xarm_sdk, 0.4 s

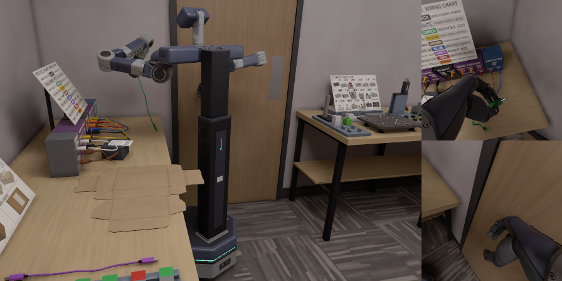R 379 -329 173, 2 21 -98, 100 -8 0, 29, tips 15 25 124, 24 69 125, 6 69 125, -10 40 66, -21 40 59. L 452 156 360, 29 -40 -87, -32 -90 31, 9, tips 14 -33 125, 24 -56 125, 6 -58 126, -10 -43 56, -22 -42 50. Base. Camera -1352 1158 667, 69 -63 -35, -67 -74 2
right.set_servo_cartesian([379.5, -328.7, 173.3, -180.0, -12.3, 85.4])
right.set_gripper_position(258)
right.move_thumb(14.7, 24.8, 124.2)
right.move_index(23.8, 68.9, 125.0)
right.move_middle(6.2, 69.0, 124.9)
right.move_ring(-9.9, 40.3, 65.9)
right.move_little(-21.1, 39.5, 59.5)
left.set_servo_cartesian([451.9, 156.0, 359.8, 160.6, -23.0, -12.0])
left.set_gripper_position(83)
left.move_thumb(14.2, -32.7, 124.9)
left.move_index(24.0, -56.5, 125.4)
left.move_middle(5.6, -57.8, 125.6)
left.move_ring(-10.3, -42.7, 55.6)
left.move_little(-21.8, -41.5, 50.5)
base.move(0.0, 0.0, 0.0)

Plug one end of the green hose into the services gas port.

right.set_servo_cartesian([379.5, -328.9, 173.2, -179.9, -12.3, 85.4])
right.set_gripper_position(259)
right.move_thumb(14.9, 24.6, 124.2)
right.move_index(23.8, 68.5, 124.9)
right.move_middle(6.1, 68.6, 124.9)
right.move_ring(-9.9, 40.3, 66.0)
right.move_little(-20.9, 39.5, 59.5)
left.set_servo_cartesian([450.0, 170.0, 359.2, 160.8, -22.8, -12.1])
left.set_gripper_position(0)
left.move_thumb(17.9, -54.5, 117.1)
left.move_index(20.9, -45.8, 120.5)
left.move_middle(5.3, -48.2, 121.1)
left.move_ring(-10.6, -42.2, 56.1)
left.move_little(-21.0, -40.7, 51.1)
base.move(-0.2, 0.0, 0.0)
